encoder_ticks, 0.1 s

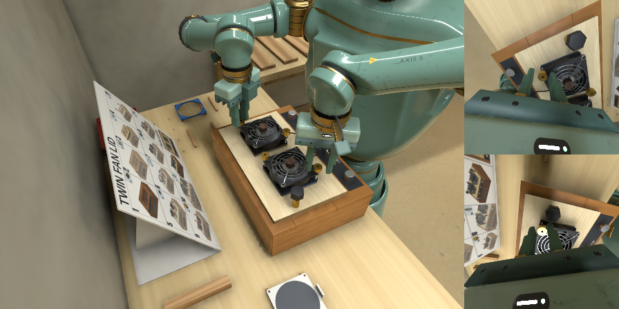R joints 98 34 -70 113 148 -138 -145, 440 -133 170, 0 0 -100, -99 -11 0, 23. L joints 142 25 -122 112 145 -80 127, 433 101 167, 1 0 -100, 56 -83 0, 30. Torso joints 269. Base. Camera 843 323 660, -44 -55 -71, -73 68 -6
3160,2439,1257,3329,3734,474,398,23,3659,2330,662,3325,3693,1136,3498,30,269,0,0,2048

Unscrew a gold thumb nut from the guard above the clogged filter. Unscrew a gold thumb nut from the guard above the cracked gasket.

3160,2439,1257,3331,3732,474,399,32,3659,2330,662,3324,3694,1135,3498,28,269,0,0,2048
